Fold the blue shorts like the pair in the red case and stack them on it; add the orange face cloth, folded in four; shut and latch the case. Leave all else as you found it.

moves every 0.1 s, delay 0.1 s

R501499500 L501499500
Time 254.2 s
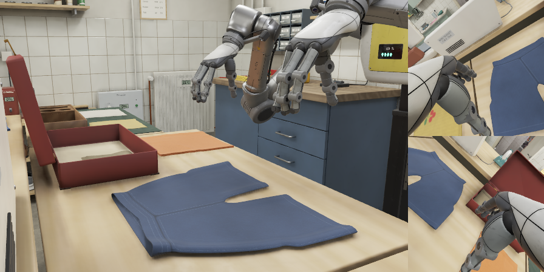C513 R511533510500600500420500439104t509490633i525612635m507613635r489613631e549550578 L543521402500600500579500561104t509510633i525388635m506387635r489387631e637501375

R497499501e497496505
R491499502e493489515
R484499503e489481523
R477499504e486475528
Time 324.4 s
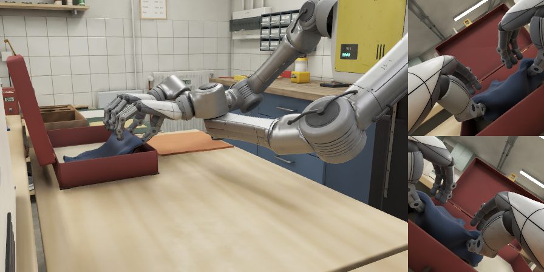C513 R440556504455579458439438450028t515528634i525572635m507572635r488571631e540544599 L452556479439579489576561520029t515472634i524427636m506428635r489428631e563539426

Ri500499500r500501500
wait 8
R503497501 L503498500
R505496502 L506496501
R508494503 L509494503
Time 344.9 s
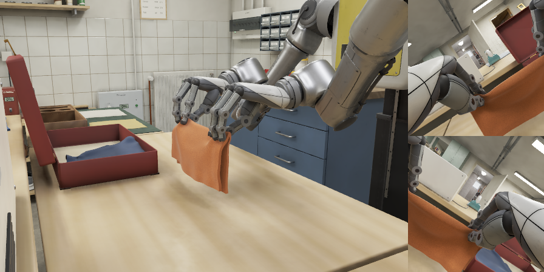C513 R488541465450578463433438459000t517542634i526556636m506559636r489552631e540556573 L506541427440578482572563529000t517460634i527445636m504445635r489449631e570475369

R479503480497500505500t505539480 L480502479498500506500t505461480
R481502482497499505500t505539480 L481501481498500506500t505461479
R483502485497499505500t505539480 L483502484498500505500t505461479e501499499
R487501489498500504500t505539480 L488501489498500503500t505461479
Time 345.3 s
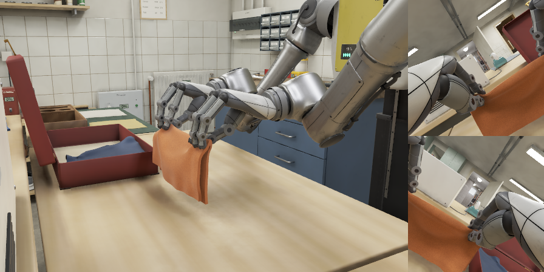C513 R479543456444572460439431461000t517542634i527556636m508559636r489552631e538556566 L497542418434572479567569526000t517459634i527445636m504445636r489449631e575478366

R491500493t505539480 L492500493499500502500t505461480
R496499497499500501500t505539479i492474487 L496499496t505461480
Rt505539479 Lt505461480
Rt505539479 Lt505461479
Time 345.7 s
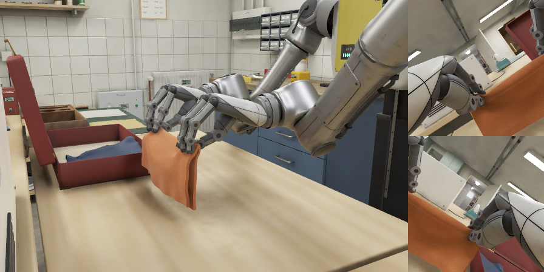C513 R474543452441570459441428463000t517543634i526556636m508559636r489552631e537556563 L493543413432570478565572525000t517459634i527445636m504445636r489449631e575478366

Rt505539479 Lt505461479
Rt505539479 Lt505461480
Rt505539479 Lt505461480
R500500501t505539479 L500499502t505461480
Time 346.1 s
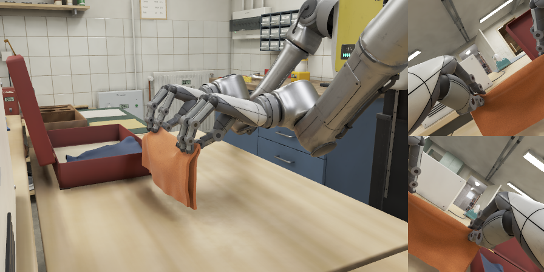C513 R474543452441570458441428463000t517543634i526556636m508559636r489552631e537556563 L493543413432569478565572525000t517459634i527445636m504445636r489449631e575478366

R500500502t505539479 Lt505461479
Rt505539479 Lt505461479
Rt505539479 Lt505461480
Rt505539479 Lt505461480
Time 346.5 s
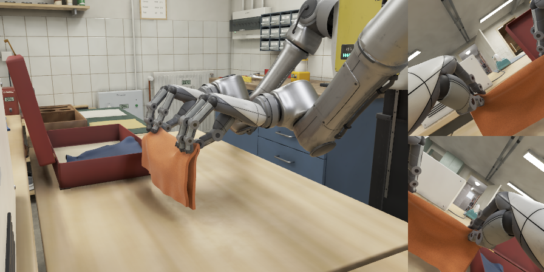C513 R474543452441570458441428463000t517543634i526556636m508559636r489552631e538556563 L493543414432569478565572525000t517459634i527445636m504445636r489449631e575478366

Rt505539479 Lt505461480
Rt505539479 Lt505461479
R502501502t505539479 L502501501t505461479
R503504502t505539479e500499502 L503504502t505461480
R504507502t505539479 L504508503t505461480
R505509502501500500500t505539479 L505510503t505461480
R506511503501500499500t505539479 L506511503500500499500t505461480
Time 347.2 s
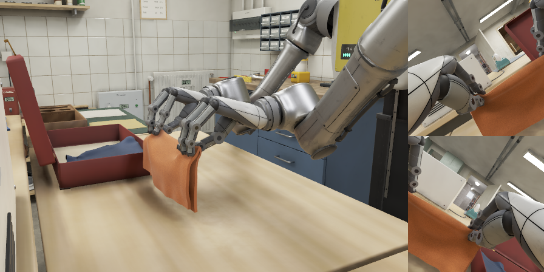C513 R475545452441570458441428463000t517543634i526556636m508559636r489552631e538557564 L493545414432569478565572525000t517459634i527445636m504445636r489449631e574480366

R508511504501500498500t505539479 L507511504501500498500t505461480e498505502
R509511504501500498500t505539479 L509511505501500498500t505461479
R510510505502500498500t505539479 L510510505501500497500t505461479
R510510505502500497500t505539479 L510510505501500497500t505461480
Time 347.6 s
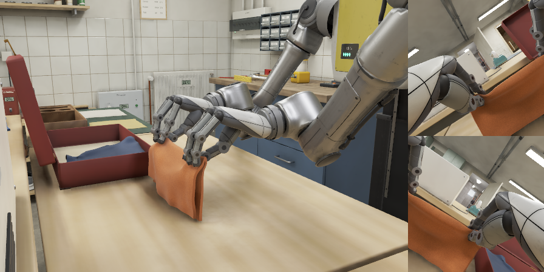C513 R478550454443572460439430462000t517543634i526556636m508559636r489552631e542558565 L496550416433571478566570526000t517459634i527445636m504445636r489449631e574483367

R509509505501500497500t505539479 L510509505501500497500t505461480
R509509505501500498500t505539479 L510510505501500497500t505461479
R510509505502500498500t505539479 L510510505501500497500t505461479e498504502
R511509505502500497500t505539479 L511509506502500497500t505461479
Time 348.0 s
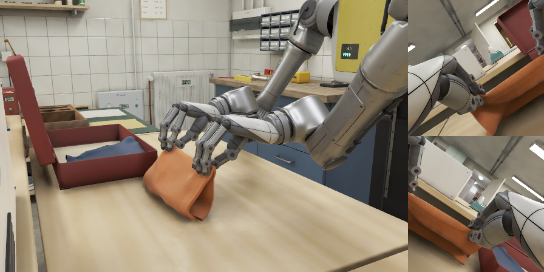C513 R482555456446575461437433460000t517542634i526556636m508559636r489552631e545560567 L500555418437575480570567527000t517459634i527445636m504445636r489449631e575486367

R511508506501500496500t505539479e502500506 L511508506502500497500t505461480
R511508506501500497500t505539479 L511508506501500497500t505461480
R511508506502500497500t505539479 L511508506501500497500t505461479
R511508506502500497500t505539479 L511508505502500497500t505461479
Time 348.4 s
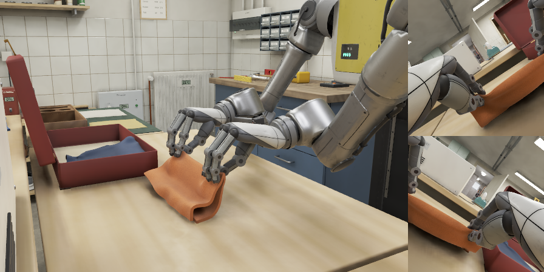C513 R486559458449578463434437459000t517542634i526556636m508559636r489552631e547561570 L505559420440578481572563528000t517459634i527445636m504445636r489449631e574488367

R511507506502500497500t505539479 L512507505502500497500t505461480
R512507506502500497500t505539479 L512507506501500496500t505461480
R512507506502500497500t505539479 L512507506501500496500t505461480e508514498
R512507506501500497500t505539479 L512507506502500497500t505461479e510515496
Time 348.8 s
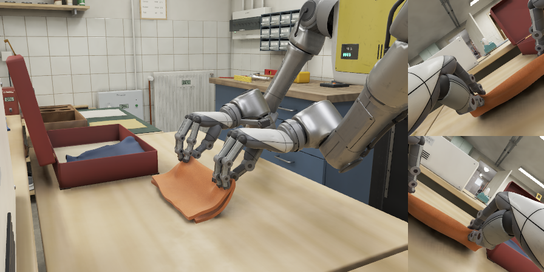C513 R491563460453581465431442457000t517542634i526556636m508559636r489552631e550562572 L510563422444581483575558530000t517460634i527445636m504445635r489449631e576491367

R512505506501499497500t505539479 L513506506502500498500t505461479
R512505506502500497500t505539479 L512505507501500498500t505461479
R512505507502500497500t505539479 L512505507501500497500t505461480
R512504506501500497500t505539479e504499505 L512505506501500497500t505461480
